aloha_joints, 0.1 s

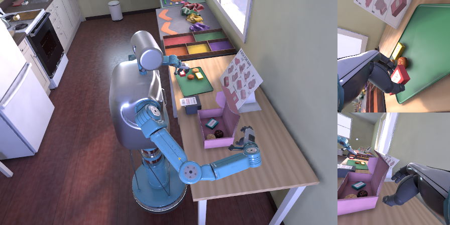R joints 48 54 -38 78 127 -66 -46, 507 -254 218, -12 61 -79, 61 67 42, 57, tips 15 11 124, 21 82 126, 4 83 125. L joints -35 56 28 114 23 -58 22, 334 581 83, -10 41 -91, -98 -21 1, 41, tips 15 -10 124, 21 -64 126, 4 -67 126. Torso joints 344. Base. Camera 133 -968 1166, 2 72 -70, 99 -11 -9
[-0.619, 0.979, 0.481, 1.997, 0.404, -1.019, 0.380, 0.43, 0.015, -0.010, 0.124, 0.021, -0.064, 0.126, 0.004, -0.067, 0.126, 0.832, 0.945, -0.664, 1.361, 2.211, -1.153, -0.808, 0.59, 0.015, 0.011, 0.124, 0.021, 0.082, 0.126, 0.004, 0.083, 0.125, 0.344, 0.000, 0.000, 0.000]

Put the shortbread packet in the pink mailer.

[-0.621, 1.024, 0.460, 2.090, 0.525, -1.004, 0.347, 0.27, 0.016, -0.027, 0.122, 0.021, -0.055, 0.122, 0.004, -0.061, 0.123, 0.832, 0.944, -0.665, 1.360, 2.211, -1.153, -0.808, 0.59, 0.015, 0.011, 0.124, 0.021, 0.083, 0.126, 0.004, 0.083, 0.125, 0.344, 0.000, 0.000, 0.000]
